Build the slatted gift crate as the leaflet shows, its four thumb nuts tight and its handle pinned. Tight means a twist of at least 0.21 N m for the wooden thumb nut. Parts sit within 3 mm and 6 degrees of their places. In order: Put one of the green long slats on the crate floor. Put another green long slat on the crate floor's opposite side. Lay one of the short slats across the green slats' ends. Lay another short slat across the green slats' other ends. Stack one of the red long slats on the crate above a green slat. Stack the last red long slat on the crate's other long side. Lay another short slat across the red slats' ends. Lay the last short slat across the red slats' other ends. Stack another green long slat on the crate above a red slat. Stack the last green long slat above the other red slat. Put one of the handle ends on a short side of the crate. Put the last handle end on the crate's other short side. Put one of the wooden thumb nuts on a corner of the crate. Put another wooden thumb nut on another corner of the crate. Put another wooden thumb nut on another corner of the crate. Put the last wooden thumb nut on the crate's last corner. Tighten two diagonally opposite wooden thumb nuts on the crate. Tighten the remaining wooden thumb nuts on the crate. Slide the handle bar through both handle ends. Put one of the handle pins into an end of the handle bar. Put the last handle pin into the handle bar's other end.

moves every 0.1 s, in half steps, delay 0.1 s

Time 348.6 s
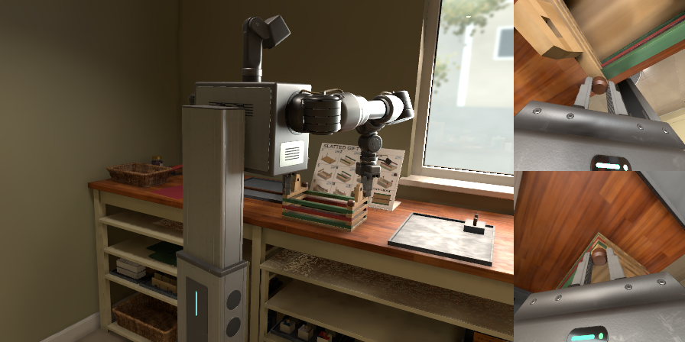C511 R613600656500600500520500402027e617508599 L530601656500600500511500401027e506500702

R497502501500632500500e503504499 L503498499500632500500
R497502501500632500500e503500499 L501498498498632499500
R496502500502632501500e498500499 L501498498498634499500
R495502502502632501500e497500501 L501498498498632499500
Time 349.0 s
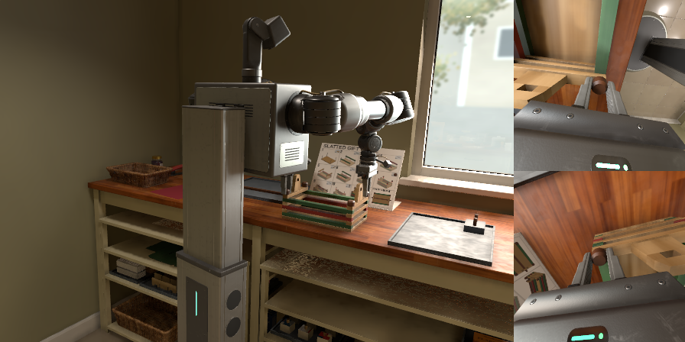C511 R613600656500600500445500416027e617509599 L530601656500600500438500421027e507498701

R495502502500632500500e502500501 L501498498500632500500
R497502503500632500500e498502504 L501498498500632500500
R497502503500632500500e502502501 L501498498500634500500
R497502503502632501500 L501498498500632500500
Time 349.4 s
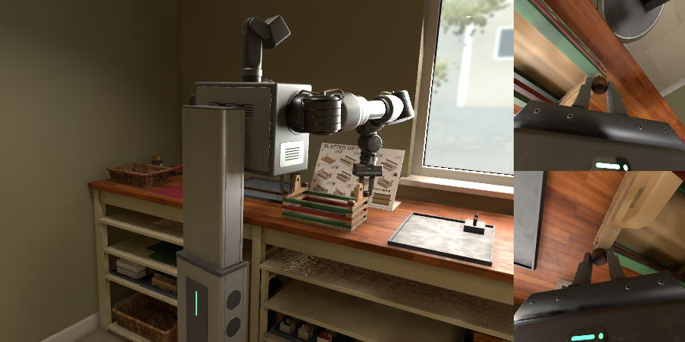C511 R613600655500600499401500489027e617508600 L530601656500600500400500498027e507497700

R499502502502632501500e503508499 L501498498500632500500
R499502502500606500514 L501498498500606500515
R499502502500558500508 L501498498500560500508
hold
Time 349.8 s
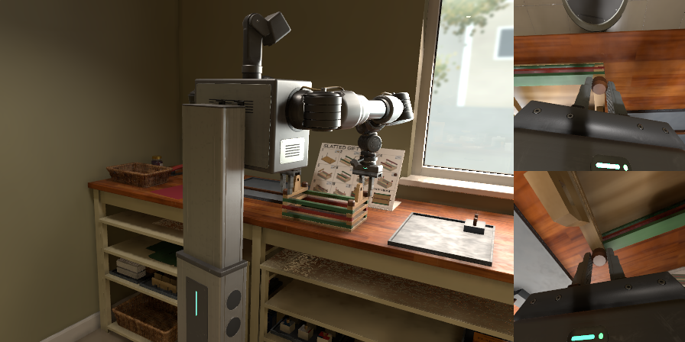C511 R613601656500600499429500570032e617510600 L530601655500600500436500577027e508495700

hold
R500498500500474500500e501486498 L500500500499472502500
R500498500500426500500 L498500499500426500500
R498496499500386500500 L498500499500386500500
